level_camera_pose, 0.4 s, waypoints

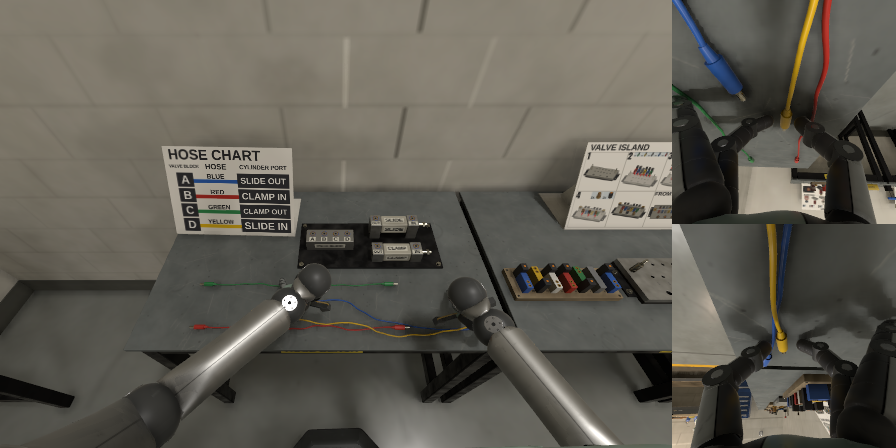R 383 766 310, 44 89 10, -24 0 97, 29, tips 0 -24 145, 23 101 131, 0 22 147, -23 101 131. L -155 766 331, -45 89 4, -10 0 -100, 24, tips 0 21 145, 23 -101 131, 0 -20 146, -23 -99 132. Base. Camera 784, 0 75 66, 100 0 0
R596691328544589510476500597029t500500500i500500500m500500500r500500500 L461691333455589504490500400024t500500500i500500500m500500500r500500500 B500500500

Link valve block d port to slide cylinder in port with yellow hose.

R596692327544589510476500597018t500506500i500501498m500494500r500501498 L461691333455589504490500400020t500497500i500498499m500502501r500496496 B501500500
